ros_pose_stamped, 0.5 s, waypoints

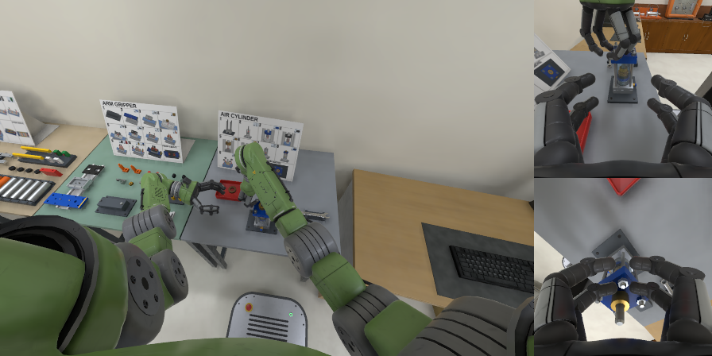R 493 119 149, 0 -1 -100, 81 -58 0, 15, tips 18 -16 131, 18 16 131, -18 16 130, -18 -16 130. L 461 259 160, 0 -97 -26, -100 0 0, 72, tips 18 44 147, 18 -44 147, -18 -43 147, -18 44 146. Base. Camera 106 13 843, 58 8 -81, 14 -99 0
right_pose: {position: {x: 0.4925, y: 0.1192, z: 0.1489}, orientation: {x: 0.890, y: 0.457, z: -0.002, w: 0.002}}
right_gripper: {position: 0.0152}
right_thumb: {thumb_x: 0.0184, thumb_y: -0.0156, thumb_z: 0.1306}
right_index: {index_x: 0.0184, index_y: 0.0156, index_z: 0.1306}
right_middle: {middle_x: -0.0184, middle_y: 0.0156, middle_z: 0.1304}
right_ring: {ring_x: -0.0184, ring_y: -0.0156, ring_z: 0.1302}
left_pose: {position: {x: 0.4611, y: 0.2588, z: 0.1596}, orientation: {x: 0.560, y: -0.560, z: 0.431, w: 0.431}}
left_gripper: {position: 0.0722}
left_thumb: {thumb_x: 0.0184, thumb_y: 0.0440, thumb_z: 0.1466}
left_index: {index_x: 0.0184, index_y: -0.0442, index_z: 0.1467}
left_middle: {middle_x: -0.0184, middle_y: -0.0434, middle_z: 0.1469}
left_ring: {ring_x: -0.0184, ring_y: 0.0443, ring_z: 0.1464}
base: {forward: 0.0000, left: 0.0000, turn_left: 0.000}

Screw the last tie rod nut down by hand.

right_pose: {position: {x: 0.4900, y: 0.1206, z: 0.1483}, orientation: {x: 0.849, y: 0.529, z: -0.001, w: -0.002}}
right_gripper: {position: 0.0151}
right_thumb: {thumb_x: 0.0184, thumb_y: -0.0155, thumb_z: 0.1306}
right_index: {index_x: 0.0184, index_y: 0.0157, index_z: 0.1305}
right_middle: {middle_x: -0.0184, middle_y: 0.0159, middle_z: 0.1307}
right_ring: {ring_x: -0.0184, ring_y: -0.0154, ring_z: 0.1301}
left_pose: {position: {x: 0.4611, y: 0.2587, z: 0.1596}, orientation: {x: 0.560, y: -0.560, z: 0.431, w: 0.431}}
left_gripper: {position: 0.0719}
left_thumb: {thumb_x: 0.0184, thumb_y: 0.0439, thumb_z: 0.1466}
left_index: {index_x: 0.0184, index_y: -0.0443, index_z: 0.1467}
left_middle: {middle_x: -0.0184, middle_y: -0.0437, middle_z: 0.1469}
left_ring: {ring_x: -0.0184, ring_y: 0.0439, ring_z: 0.1472}
base: {forward: 0.0000, left: 0.0001, turn_left: 0.000}
